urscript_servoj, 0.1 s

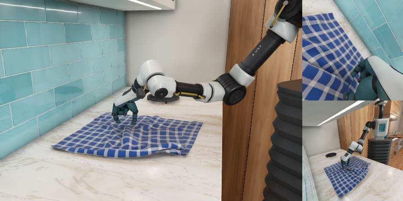R joints 15 27 88 -6 -80 34, 471 -499 41, -14 -19 -97, 76 -64 1, 26, tips 15 19 125, 15 75 125, 6 43 74, -10 40 66, -22 40 59. Torso joints 459. Camera 825 321 376, -47 -84 -27, -87 49 0
servoj([0.2630, 0.4695, 1.5304, -0.1119, -1.3937, 0.5874])
rq_move(187)
set_thumb([0.015, 0.019, 0.125])
set_index([0.015, 0.075, 0.125])
set_middle([0.006, 0.043, 0.074])
set_ring([-0.010, 0.040, 0.066])
set_little([-0.022, 0.040, 0.059])
set_torso([0.459])

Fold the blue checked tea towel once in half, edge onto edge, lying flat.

servoj([0.2612, 0.4545, 1.4722, -0.1155, -1.3271, 0.5644])
rq_move(186)
set_little([-0.021, 0.039, 0.058])
